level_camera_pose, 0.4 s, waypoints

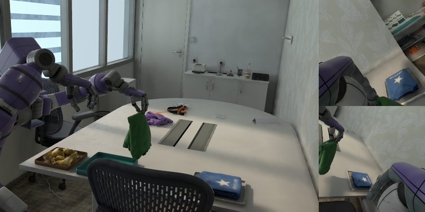R -253 308 1101, 18 98 12, 81 -21 54, 27, tips 15 26 124, 21 68 125, 4 67 125, -13 69 122. L -59 439 1531, 34 94 -6, -92 34 17, 0, tips 16 -36 125, 20 -50 126, 8 -49 126, -13 -47 122. Base. Camera 782, 1 26 97, 100 -6 0
R437577525518598512581479554027t500500500i500500500m500500500r500500500 L485610633534594494408534517000t500500500i500500500m500500500r500500500 B500500500

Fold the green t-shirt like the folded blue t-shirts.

R438577525517598512581479554027 L486610632t503468486i499518492m497510495 B597514476
